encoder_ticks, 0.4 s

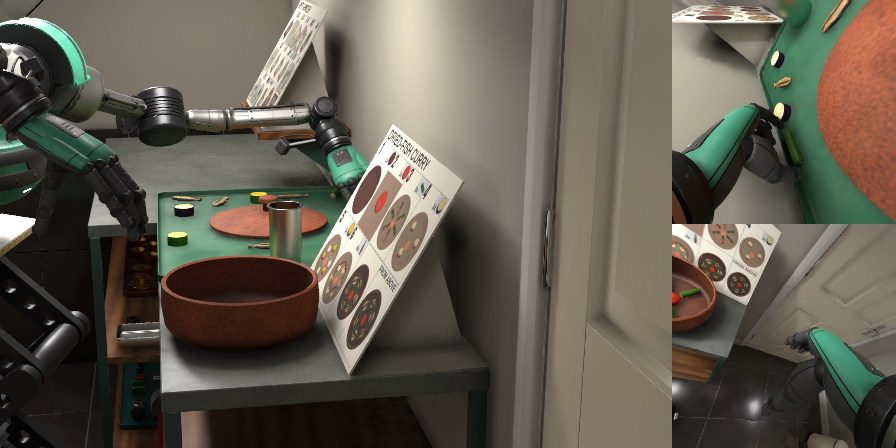R joints 73 128 -52 136 103 -55 17, 340 -400 247, 1 0 -100, 100 0 1, 96, tips 15 -12 123, 21 106 124, 4 106 125, -13 107 122, -28 104 102. L joints 57 51 -28 45 94 -77 -107, 595 480 28, 35 8 -93, -24 97 0, 47, tips 15 -4 125, 15 -89 126, 6 -44 74, -10 -40 66, -21 -39 60. Torso joints 240. Base. Camera 736 -1566 582, -9 96 -27, 100 9 0
2876,3501,1459,3597,3221,1419,2240,96,15,-12,123,21,106,124,4,106,125,-13,107,122,-28,104,102,2692,2623,1728,2562,3112,1168,828,47,15,-4,125,15,-89,126,6,-44,74,-10,-40,66,-21,-39,60,240,0,0,2048

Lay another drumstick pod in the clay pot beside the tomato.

2876,3501,1460,3597,3221,1419,2241,96,15,-12,123,21,106,124,4,106,125,-13,107,122,-28,104,102,2690,2614,1728,2546,3110,1176,814,37,15,-11,125,15,-82,126,6,-43,73,-10,-40,65,-21,-39,59,240,0,0,2048
